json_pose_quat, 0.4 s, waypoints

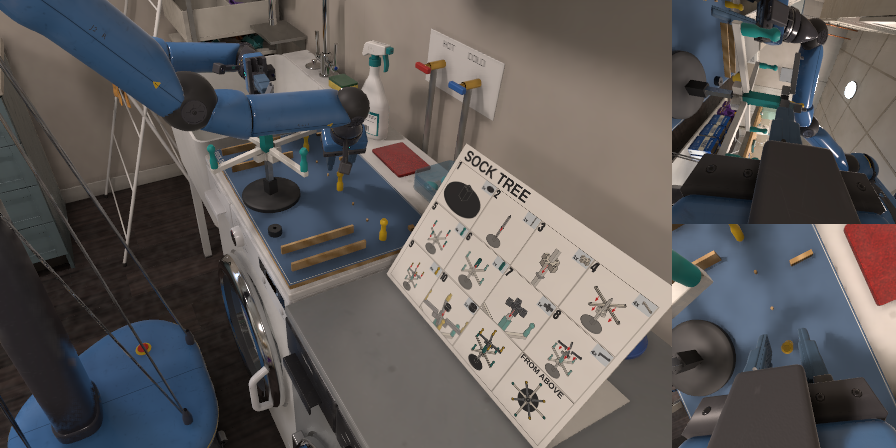R 644 -106 937, 13 48 -87, 96 -27 0, 36. L 536 67 1073, -8 -100 0, 0 0 100, 0. Base. Camera 171 -1037 1570, 35 70 -62, 90 -45 0
{"right": {"position": [0.644, -0.106, 0.937], "rotation": [0.156, -0.771, -0.583, -0.204], "gripper": 0.036}, "left": {"position": [0.536, 0.067, 1.073], "rotation": [0.705, 0.708, -0.030, -0.029], "gripper": 0.000}, "base": [0.000, 0.000, 0.000]}

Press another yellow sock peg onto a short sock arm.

{"right": {"position": [0.645, -0.105, 0.891]}}
